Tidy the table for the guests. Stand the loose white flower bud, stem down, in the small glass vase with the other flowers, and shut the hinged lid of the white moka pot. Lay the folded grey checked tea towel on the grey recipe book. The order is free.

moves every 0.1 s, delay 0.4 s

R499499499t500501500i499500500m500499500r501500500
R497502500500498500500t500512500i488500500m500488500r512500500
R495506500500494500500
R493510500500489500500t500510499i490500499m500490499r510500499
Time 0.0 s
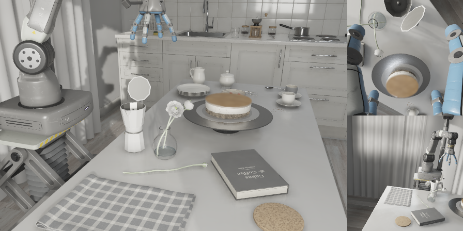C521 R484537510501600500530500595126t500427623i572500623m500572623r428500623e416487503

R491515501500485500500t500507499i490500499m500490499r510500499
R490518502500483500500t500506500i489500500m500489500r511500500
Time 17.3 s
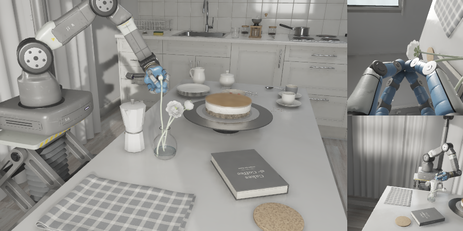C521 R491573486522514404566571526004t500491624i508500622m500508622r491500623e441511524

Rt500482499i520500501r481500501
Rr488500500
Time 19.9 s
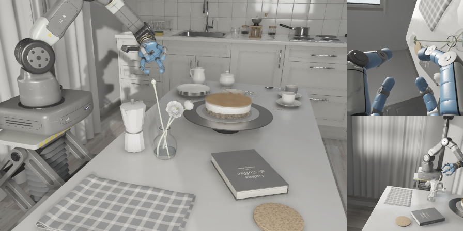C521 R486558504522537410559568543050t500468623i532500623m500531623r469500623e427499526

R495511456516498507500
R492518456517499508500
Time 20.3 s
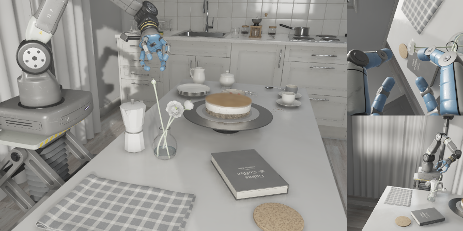C521 R487554487518562423551560561050t500468623i532500623m500531623r469500623e420490512

R489531460515498507500
R489534462515498506500
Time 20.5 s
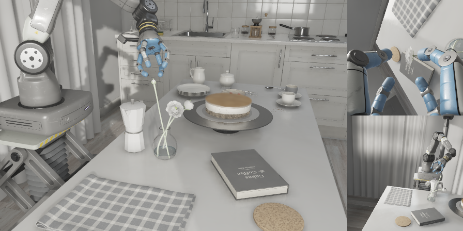C521 R486558477516571432547555569050t500468623i532500623m500531623r469500623e417488506

R489536464515498505500
R490537465514498505500
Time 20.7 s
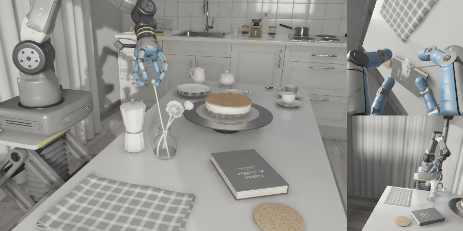C521 R484564468513580442543548576050t500468623i532500623m500531623r469500623e416487501

R492539467513498504500
R493541469512498504500
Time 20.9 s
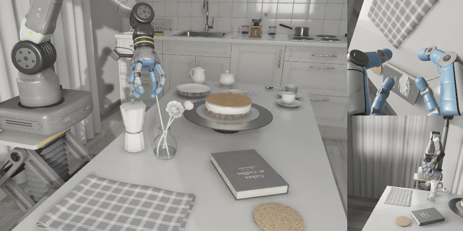C521 R482570462510586449540543581050t500468623i532500623m500531623r469500623e418488497

R493542471512498504500
R494543474512498503500
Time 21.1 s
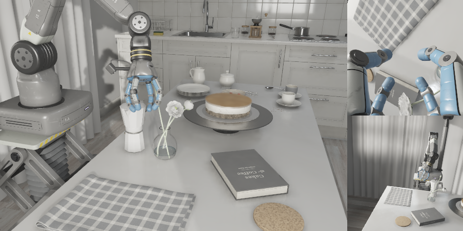C521 R480580452506592462537533587050t500468623i532500623m500531623r469500623e420489492

R496541478511498502500
R497537484510498502500
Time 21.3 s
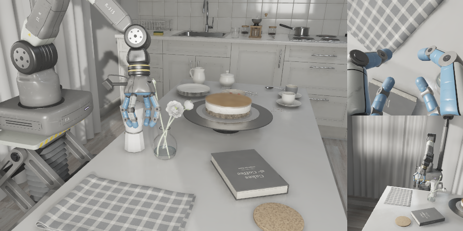C521 R478589445503596471535526590050t500468623i532500623m500531623r469500623e425493485

R497528490508499501500
R498518495505499500500
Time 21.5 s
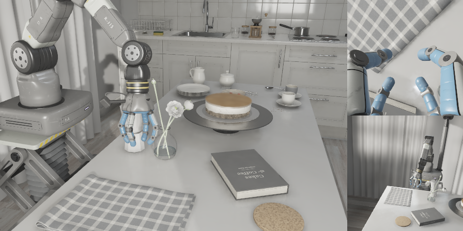C521 R477599439501598480533518593050t500468623i532500623m500531623r469500623e429499478

R499508498
R499502499
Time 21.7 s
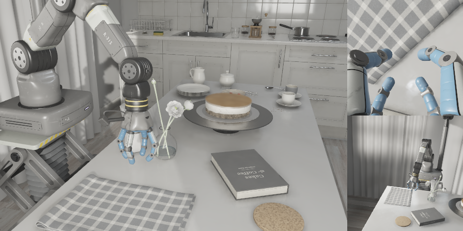C521 R476608435499599489531511594050t500468623i532500623m500531623r469500623e433505471

hold
hold
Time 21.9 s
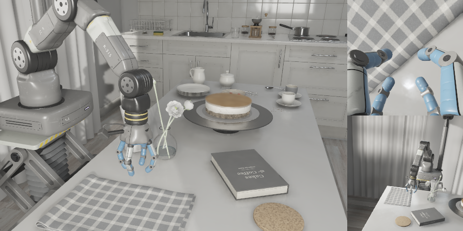C521 R476613433498600494531507595050t500468623i532500623m500531623r469500623e435511467

hold
hold
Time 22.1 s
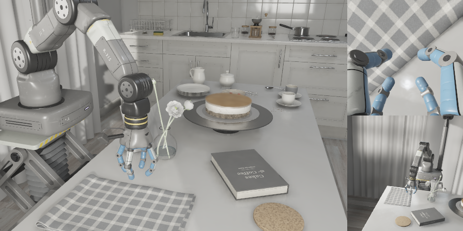C521 R476616433498600495530505595050t500468623i532500623m500531623r469500623e436513466

R499499501
hold
R499498501
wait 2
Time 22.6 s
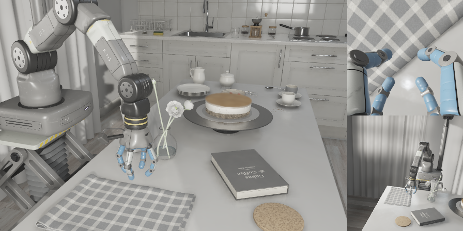C521 R476616432499600495530505595050t500468623i532500623m500531623r469500623e436513465

hold
Rt500498501i504500501m500502501r496500501
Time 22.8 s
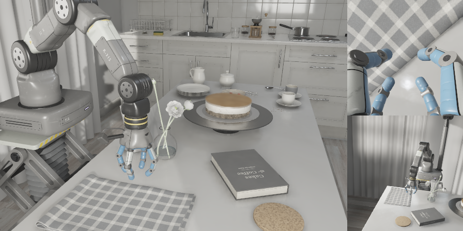C521 R476616433499600495530505595050t500468623i532500623m500531623r469500623e436513466

Rt500489504i514500502m500512503r484500503
Rt500475504i540500499m500527503r461500500
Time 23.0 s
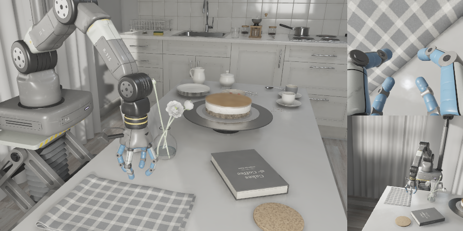C521 R476615433499600495530505595050t500468623i532500623m500531623r469500623e436513466

Rt500468500i550500491m500533500r450500492
Rt500473497i545500487m500530497r457500487
Rt500484496i529500486r470500485
Rt500491497i515500490
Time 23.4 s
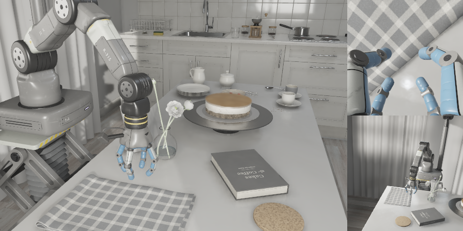C521 R476616433499600495530505595057t500464624i536500624m500535624r464500624e436513466

Rt500495499i506500495r491500493
Rt500498500
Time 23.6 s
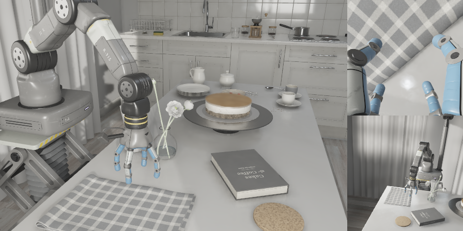C521 R476616433499600495530505595096t500445627i565500625m500554627r435500625e436513466

Rt500502501i504500496m500498500
R499503500t500513500m500488499
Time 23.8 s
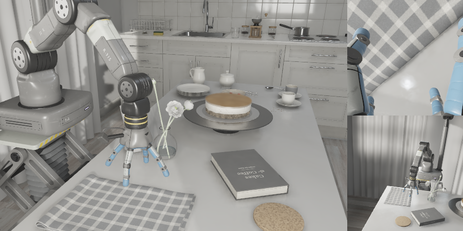C521 R476616433499600495530505595125t500431624i589500615m500570624r413500615e436513466

R499508499
R499510499t500510499m500490499
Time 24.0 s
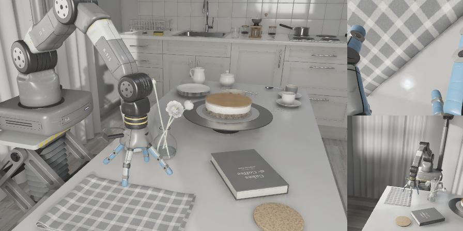C521 R476616433499600495530505595126t500427623i592500612m500572624r406500610e436513466

R499510499t500507500m500489500
R498511499t500506500m500488500
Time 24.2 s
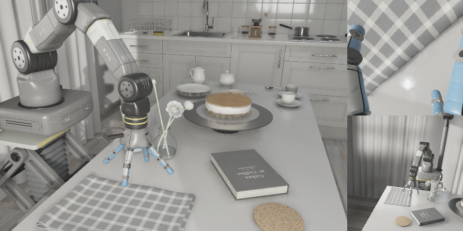C521 R476616433499600495530505595126t500428624i593500612m500571624r404500609e436513466

R498511499t500506500m500488500
R499510500t500506500m500488500
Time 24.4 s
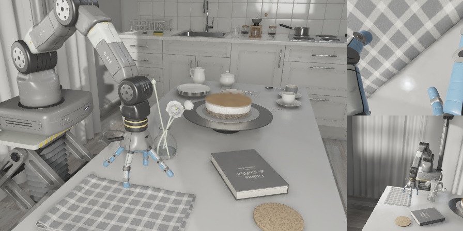C521 R476618433498600495530505595109t500438623i592500612m500561623r404500609e437514465

R499508500t500507500m500488500
R499506500t500507500m500488500
